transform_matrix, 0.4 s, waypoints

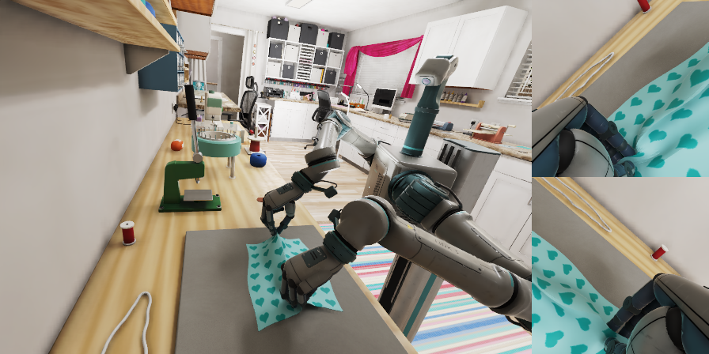R 439 304 63, 0 0 -100, 91 42 0, 1, tips 17 37 120, 25 53 120, 6 53 122, -8 29 64, -17 31 57. L 365 476 27, -2 0 -100, -91 -41 1, 0, tips 15 -38 122, 24 -51 120, 6 -51 123, -8 -28 66, -16 -31 57. Camera 402 848 431, 13 -92 -37, -98 -19 11
right matrix: -0.417 0.909 -0.001 0.439 0.909 0.417 0.002 0.304 0.002 0.000 -1.000 0.063; gripper: 0.001; thumb: 0.017 0.037 0.120; index: 0.025 0.053 0.120; middle: 0.006 0.053 0.122; ring: -0.008 0.029 0.064; little: -0.017 0.031 0.057
left matrix: 0.412 -0.911 -0.017 0.365 -0.911 -0.412 0.005 0.476 -0.011 0.013 -1.000 0.027; gripper: 0.000; thumb: 0.015 -0.038 0.122; index: 0.024 -0.051 0.120; middle: 0.006 -0.051 0.123; ring: -0.008 -0.028 0.066; little: -0.016 -0.031 0.057

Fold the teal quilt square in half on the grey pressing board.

right matrix: -0.417 0.909 -0.001 0.440 0.909 0.417 0.001 0.304 0.002 0.000 -1.000 0.063; gripper: 0.000; thumb: 0.017 0.052 0.115; index: 0.022 0.044 0.117; middle: 0.005 0.045 0.118; little: -0.017 0.031 0.058
left matrix: 0.412 -0.911 -0.016 0.365 -0.911 -0.412 0.003 0.476 -0.010 0.013 -1.000 0.043; thumb: 0.017 -0.055 0.115; index: 0.021 -0.043 0.117; middle: 0.005 -0.044 0.119; ring: -0.008 -0.028 0.063
